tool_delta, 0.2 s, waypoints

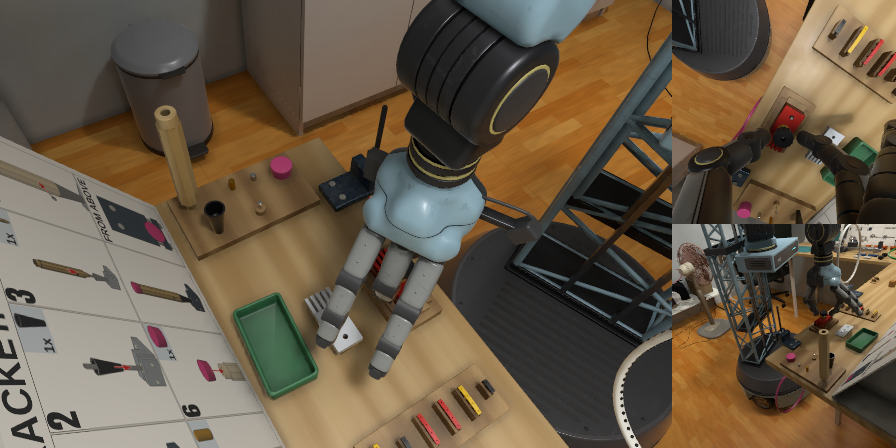R 112 507 291, 0 100 0, -49 0 -87, 34, tips 0 -30 176, 30 125 157, 0 27 178, -30 124 157. Camera 578, 6 83 56, 100 -7 0

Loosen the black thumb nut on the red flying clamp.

R499500500500500553501t500500500i500499500m500501500r500500500
